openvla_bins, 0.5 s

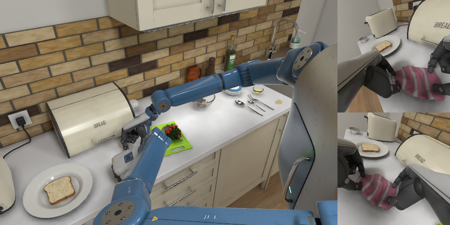R -168 180 1193, -3 95 30, -99 -7 13, 20, tips 22 38 177, 22 95 178, 9 62 106, -14 57 94, -30 55 85. L -181 261 1082, -6 61 79, 96 -19 21, 18, tips 22 -38 176, 22 -94 178, 9 -62 106, -14 -57 94, -30 -56 85. Camera 1765, -2 -82 -58

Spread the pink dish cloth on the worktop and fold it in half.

128 130 129 128 128 128 37 128 129 127 128 128 128 128 128 128 128 128 128 128 128 128 128 128 128 127 128 129 37 127 128 128 128 126 129 128 128 128 128 128 128 128 128 128
